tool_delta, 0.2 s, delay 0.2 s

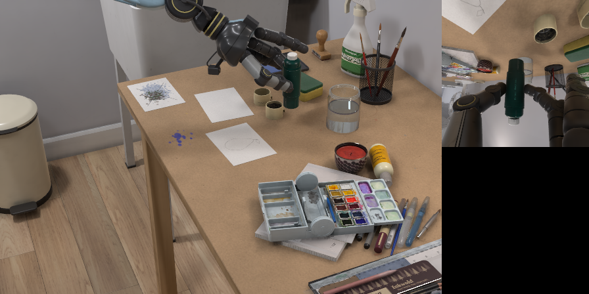R 120 749 1444, 79 58 -21, 25 0 97, 32, tips 0 -29 176, 30 107 171, 0 26 178, -30 104 172. Camera 879, -2 54 84, 100 3 0

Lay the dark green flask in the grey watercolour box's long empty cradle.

R483496489500500500486t500522492i500493503m500467487r500493504
